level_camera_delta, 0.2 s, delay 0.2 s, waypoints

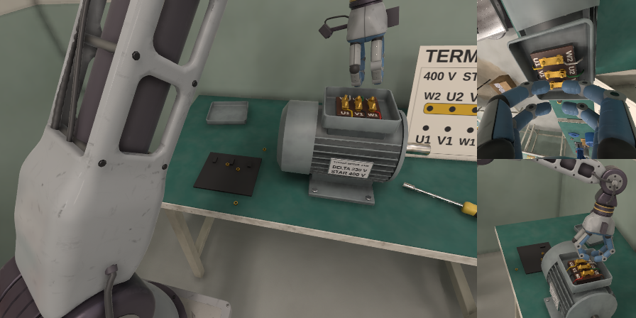R 260 268 503, 17 94 -30, 46 19 87, 16, tips 19 -16 130, 18 16 130, -18 15 130, -18 -16 131. Base. Camera 535, -5 68 73, 100 7 0

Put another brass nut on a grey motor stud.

R431491499505522502500t500500499i500500500m500500500r500500500 B500500500
